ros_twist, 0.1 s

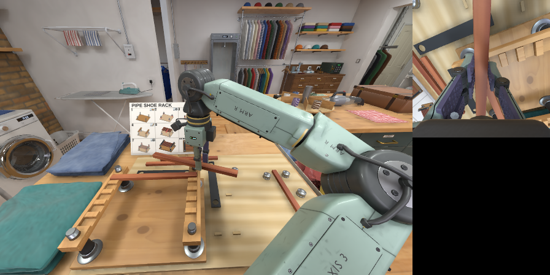R 577 -117 199, 0 -1 -100, -80 59 0, 19. Base. Camera 242 -28 509, 81 -26 -52, -31 -95 0

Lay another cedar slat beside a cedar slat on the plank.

twist: {linear: {x: 0.023, y: 0.241, z: 0.042}, angular: {x: 0.00, y: 0.00, z: 0.65}}
gripper: {position: 0.000}
cmd_vel: {linear: {x: 0.000, y: 0.000}, angular: {z: 0.00}}
